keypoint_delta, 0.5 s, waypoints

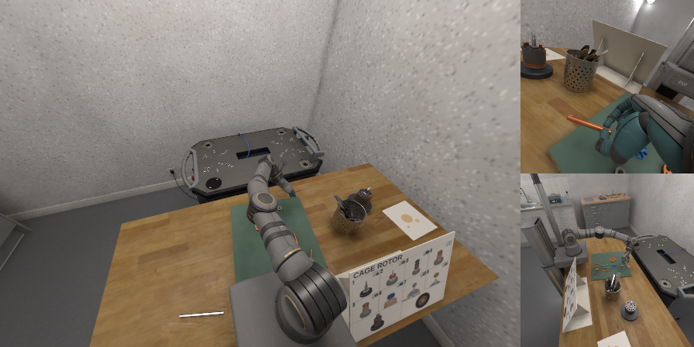R 163 710 559, 41 90 15, 43 -5 -90, 0, tips 14 31 90, 16 46 92, 5 37 53. Base. Camera 817, 0 71 71, 100 0 0

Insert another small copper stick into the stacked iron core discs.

R564505520373492561372511564t502504498i501495497m500500500
